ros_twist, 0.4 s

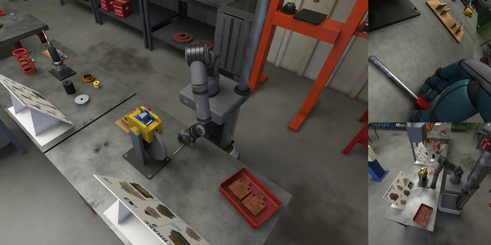R 338 87 14, -1 -1 -100, 2 -100 1, 24, tips 13 21 105, 21 58 105, 5 57 105. Base. Camera 904 569 987, -51 -44 -74, -65 76 0

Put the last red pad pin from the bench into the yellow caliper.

twist: {linear: {x: 0.000, y: 0.000, z: -0.002}, angular: {x: 0.00, y: 0.00, z: 0.00}}
gripper: {position: 0.014}
thumb: {thumb_x: 0.000, thumb_y: 0.013, thumb_z: 0.000}
index: {index_x: -0.004, index_y: -0.014, index_z: 0.000}
middle: {middle_x: 0.000, middle_y: -0.012, middle_z: 0.000}
cmd_vel: {linear: {x: 0.000, y: 0.000}, angular: {z: 0.000}}
